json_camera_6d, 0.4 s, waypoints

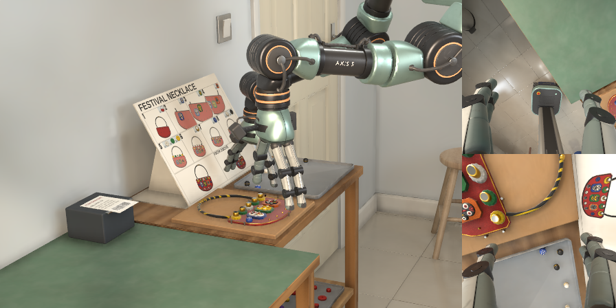R 53 51 2020, -5 93 36, -75 -27 60, 126, tips 0 -75 145, 12 74 146, -12 74 147. L 79 60 1362, 5 96 29, -41 -25 88, 126, tips 0 75 145, 12 -74 147, -12 -74 147. Base. Camera 699, -4 -96 -29
{"right": {"position": [0.053, 0.051, 2.020], "rotation": [-0.655, 0.244, -0.715, -0.754, -0.268, 0.599], "gripper": 0.126, "thumb": [0.000, -0.075, 0.145], "index": [0.012, 0.074, 0.146], "middle": [-0.012, 0.074, 0.147]}, "left": {"position": [0.079, 0.060, 1.362], "rotation": [-0.911, 0.159, -0.380, -0.410, -0.247, 0.878], "gripper": 0.126, "thumb": [0.000, 0.075, 0.145], "index": [0.012, -0.074, 0.147], "middle": [-0.012, -0.074, 0.147]}, "base": [0.000, 0.000, 0.000]}

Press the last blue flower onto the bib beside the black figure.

{"right": {"position": [0.061, 0.027, 2.112], "rotation": [-0.981, 0.094, -0.171, -0.195, -0.418, 0.887], "gripper": 0.126, "thumb": [0.000, -0.075, 0.145], "index": [0.012, 0.074, 0.146], "middle": [-0.012, 0.074, 0.146]}, "left": {"position": [0.079, 0.060, 1.363], "rotation": [-0.911, 0.157, -0.381, -0.410, -0.248, 0.878], "gripper": 0.126, "thumb": [0.000, 0.075, 0.145], "index": [0.012, -0.074, 0.147], "middle": [-0.012, -0.074, 0.147]}, "base": [0.000, 0.000, 0.000]}
